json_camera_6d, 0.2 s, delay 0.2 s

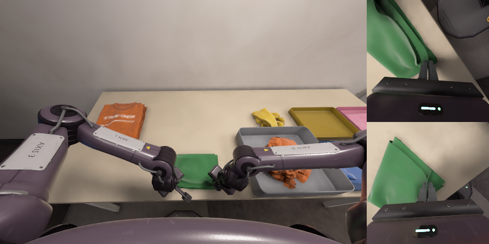R 151 276 613, -8 45 89, 70 66 -28, 3. L -44 281 609, 8 45 89, -69 67 -28, 2. Base. Head 0 50. Camera 679, 0 -64 -77
{"right": {"position": [0.151, 0.276, 0.613], "rotation": [0.712, -0.598, 0.368, 0.698, 0.660, -0.278], "gripper": 0.003}, "left": {"position": [-0.044, 0.281, 0.609], "rotation": [0.723, 0.590, -0.359, -0.687, 0.671, -0.280], "gripper": 0.002}, "base": [0.000, 0.000, 0.000], "head": [0.001, 0.874]}

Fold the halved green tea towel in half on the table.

{"right": {"position": [0.151, 0.278, 0.613], "rotation": [0.713, -0.597, 0.368, 0.698, 0.653, -0.294], "gripper": 0.001}, "left": {"position": [-0.044, 0.284, 0.609], "rotation": [0.715, 0.598, -0.363, -0.696, 0.656, -0.292], "gripper": 0.001}, "base": [0.000, 0.000, 0.000], "head": [0.000, 0.874]}
